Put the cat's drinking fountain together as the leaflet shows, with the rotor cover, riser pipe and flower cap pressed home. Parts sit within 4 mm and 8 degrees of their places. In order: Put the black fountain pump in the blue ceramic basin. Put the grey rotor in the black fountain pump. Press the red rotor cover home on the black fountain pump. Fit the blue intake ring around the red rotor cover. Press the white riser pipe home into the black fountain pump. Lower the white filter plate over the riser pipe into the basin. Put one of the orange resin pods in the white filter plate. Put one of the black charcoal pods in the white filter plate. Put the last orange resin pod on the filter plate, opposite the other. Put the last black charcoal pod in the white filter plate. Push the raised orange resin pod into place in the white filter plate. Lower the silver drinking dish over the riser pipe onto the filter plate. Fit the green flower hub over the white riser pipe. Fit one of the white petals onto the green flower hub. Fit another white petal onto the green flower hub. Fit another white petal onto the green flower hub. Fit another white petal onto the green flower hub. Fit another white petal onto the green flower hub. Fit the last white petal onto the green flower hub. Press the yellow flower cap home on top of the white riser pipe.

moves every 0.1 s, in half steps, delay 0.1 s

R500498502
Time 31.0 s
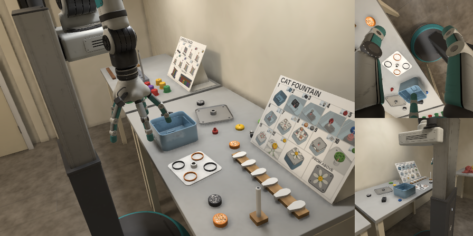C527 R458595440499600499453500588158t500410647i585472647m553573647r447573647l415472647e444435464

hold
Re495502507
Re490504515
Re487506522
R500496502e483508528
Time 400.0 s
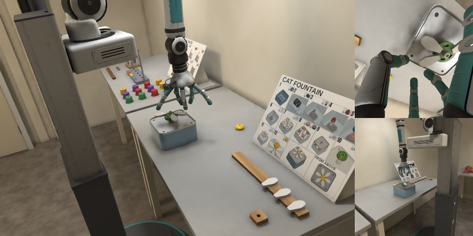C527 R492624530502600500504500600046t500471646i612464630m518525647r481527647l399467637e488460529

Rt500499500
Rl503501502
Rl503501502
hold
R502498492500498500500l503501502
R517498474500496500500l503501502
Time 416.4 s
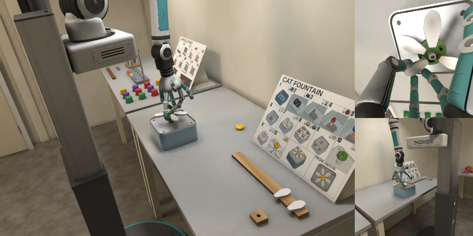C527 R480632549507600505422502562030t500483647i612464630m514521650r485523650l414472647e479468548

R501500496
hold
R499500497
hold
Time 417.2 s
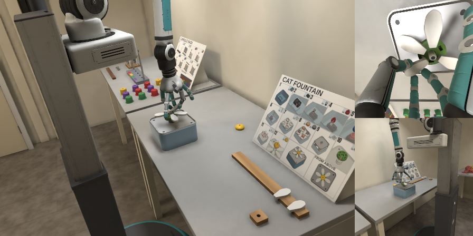C527 R480633549504600506422499562030t500483647i612464630m514521650r485523650l414472647e480469547

R501502496504500506500
R501502496504500506500
R501500496502500507500
R501500496502500507500
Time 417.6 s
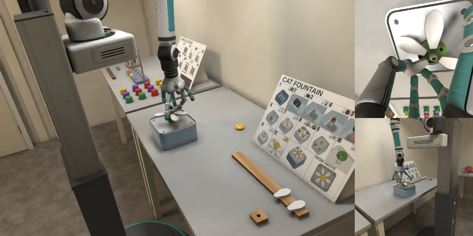C527 R481634549499600510422493562030t500483647i612464630m514521650r485523650l414472647e484469544

hold
R499502496501500503500
R499500497501500503500
R499500497
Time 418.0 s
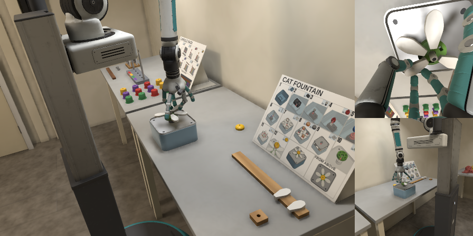C527 R481634549496599510422490562030t500483647i612464630m514521650r485523650l414472647e485470543

hold
hold
hold
Rt500497500m502503500r498503500
Rm502502500r498502500
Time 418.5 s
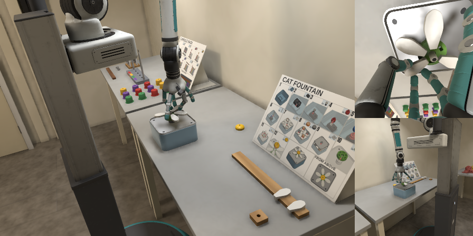C527 R481634549495599511422490562030t500483647i612464630m514521650r485523650l414472647e485470543

Rt500497500m502502500r498502500
Rt500496500m502502500r498502500
Rm502502500
Rm502502500r498502500
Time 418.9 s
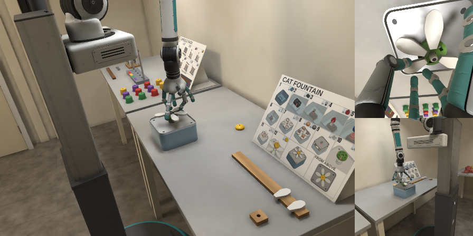C527 R481634549495599511422490562037t500479647i612464630m516523649r483525650l414472647e485470543

Rm502502500r498502500
Rt500501500m502502500
Rr498502500
Rm502502500
Rr498502500
hold
R499496497m501500499r499501499
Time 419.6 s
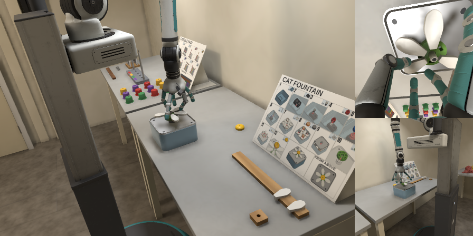C527 R481634549495599510422490562045t500478647i612464630m519527649r479529650l414472647e485470543

R499488497m500500499
R501480496r500499499
R507472492496502499500m499499499r501499499
R515468480492506498500r501498499
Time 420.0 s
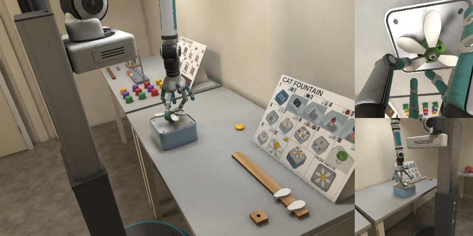C527 R481631549495599510422490562045t500478647i612464630m519527649r479529649l414472647e484468542

R531472449490508497500m499499499
R549478419490512497500m499499499r501498499
R554486412493512496500m499499499
R547492420493510496500r501499499
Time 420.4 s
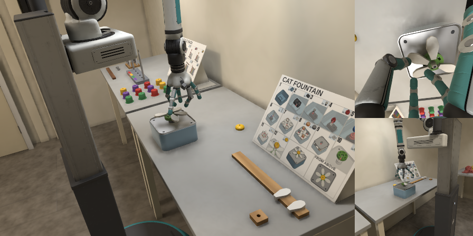C527 R491626534498600504428496569042t500478647i612464630m518525647r480527647l414472647e489461529

R544494430493508496500
R550498422494510498500
R560502406496514499500
R567506396499514497500
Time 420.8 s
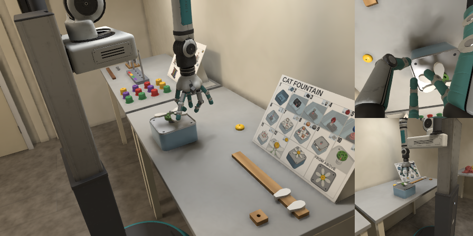C527 R502626516499600501434499575041t500478647i612464630m518525647r481526647l414472647e497462513

R569506392498514499500
R569508392498514499500
R570508392500514500500
R572508393500514500500
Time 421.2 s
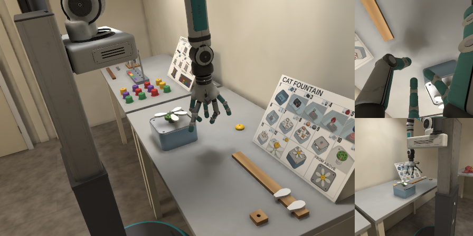C527 R514628495500600500441500581041t500478647i612464630m518525647r481526647l414472647e501464497

R572508393501516498500
R568512394501514498500
R565516397500512500500
R566524399498512499500
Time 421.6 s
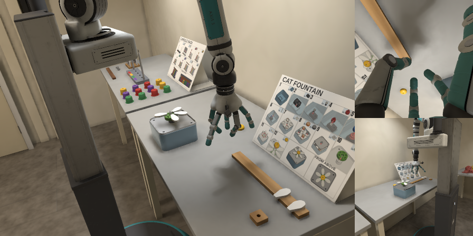C527 R531632470499600501451499587041t500478647i612464630m518525647r481526647l414472647e504471475

R567532402498510499500
R569536404498510499500
R569538403498510499500
R567538402499508497500
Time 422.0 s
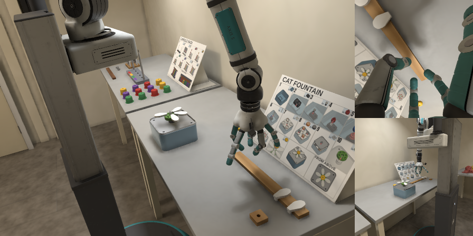C527 R547640448499600501458499591041t500478647i612464630m518525647r481526647l414472647e506485462

R567536404499508497500
R557538420498508499500
R542542442498506499500
R526544466
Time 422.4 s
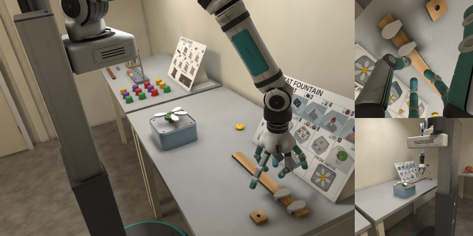C527 R560649430499600501463499593041t500478647i612464630m518525647r481526647l414472647e506503454

R516540484
R508534494
R505526497
R501516498
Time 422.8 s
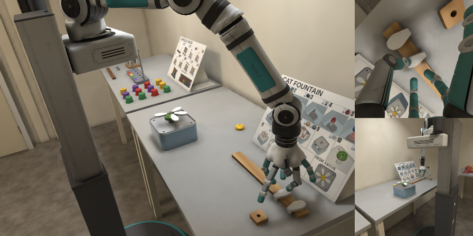C527 R562656428499600500463499593041t500478647i612464630m518525647r481526647l414472647e506511453

hold
hold
hold
hold
R499498502
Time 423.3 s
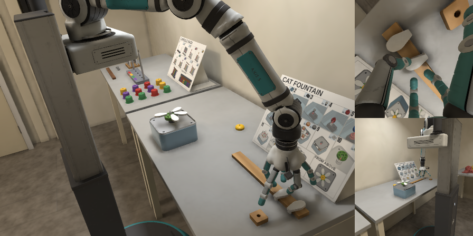C527 R563658427500600500463500593041t500478647i612464630m518525647r481526647l414472647e506514453

R499496502
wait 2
R497498501
hold
Rt500497499
hold
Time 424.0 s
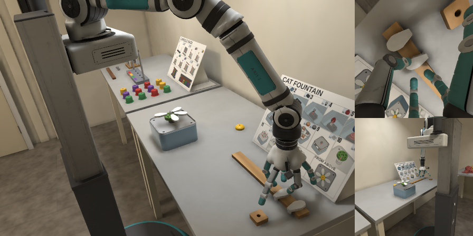C527 R563658428500600500463500593041t500478647i612464630m518525647r481526647l414472647e506514454

Rt500496500
Rt500496501
hold
Rt500498500
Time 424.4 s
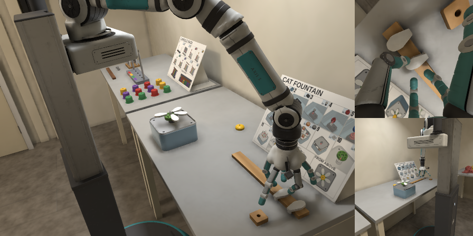C527 R563658428500600500463500593044t500474647i612464630m518525647r481526647l414472647e506514454

hold
hold
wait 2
R496506499
R497514497
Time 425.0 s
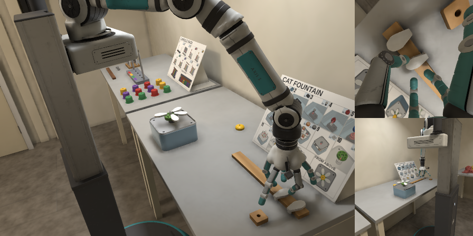C527 R563658428500600500463500593045t500472647i612464630m518525647r481526647l414472647e506514454

R496518499
R496516499
R498512499
R498508499
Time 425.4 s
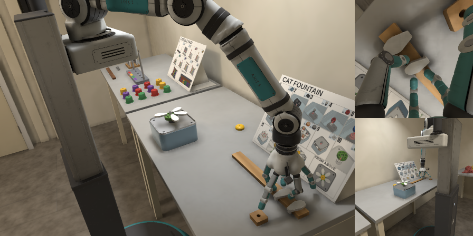C527 R563662427499600500463500593045t500472647i612464630m518525647r481526647l414472647e506519453

R497504501
R497502501
hold
hold
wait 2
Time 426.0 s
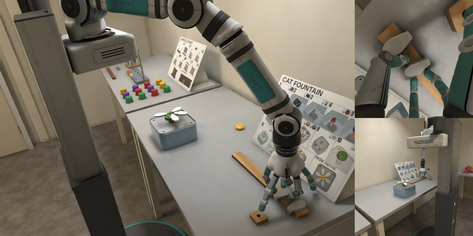C527 R563663427500600500463500593045t500472647i612464630m518525647r481526647l414472647e506520453

Rt500505501m498497501r501497501
hold
Rt500503501
Rt500499501m500499500r500499500
Rt500497501m501501500r500501500
Rm502502501
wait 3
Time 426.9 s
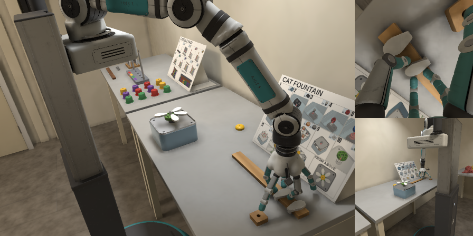C527 R563663427500600500463500593040t500475648i612464630m517523648r482525648l414472647e506520453

Rt500505501m498497501r502497501
hold
Rm498497500
Rt500507499r503496499
Rt500510497r503495499
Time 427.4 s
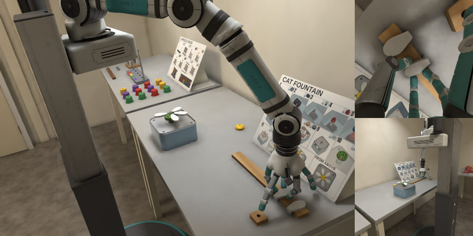C527 R563663427500600500463500593033t500480649i612464630m516522649r484522648l414472647e506520453

Rt500512495r503495499
hold
Rt500500498r503494498
Rt500498499r502496499
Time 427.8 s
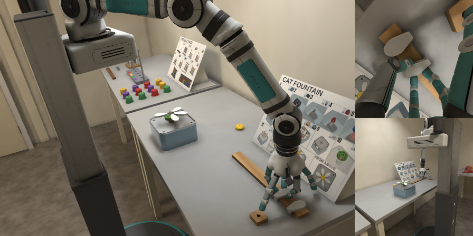C527 R563663427500600500463500593031t500483648i612464630m516522649r485522649l414472647e506520453

Rt500497499
Rt500502497
Rt500506496m499500500
Rt500510496r502498499
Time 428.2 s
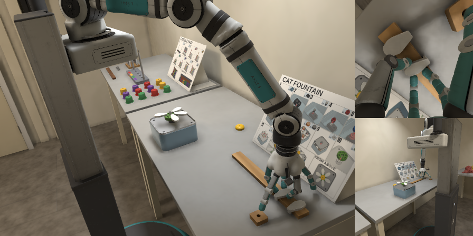C527 R563663427500600500463500593031t500480646i612464630m516521648r485520648l414472647e506520453

Rt500504500
Rt500504500
R495506503t500505500
hold
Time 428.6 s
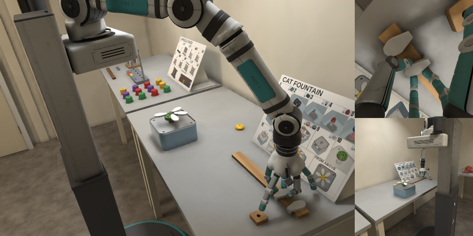C527 R563663427500600500463500593031t500481648i612464630m516521648r485521648l414472647e506520453

R496506501t500507498
Rt500508496
R495508503r501498500
R495504503
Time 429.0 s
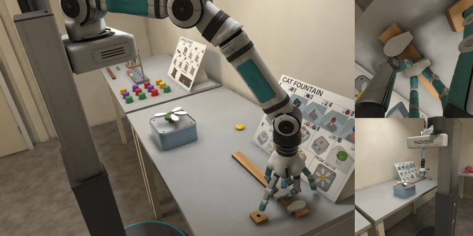C527 R563663427500600500463500593031t500483648i612464630m516522648r485522648l414472647e506520453

R495500503t500501499
R495494503t500502498
R495488503t500502498
R497480501t500503497
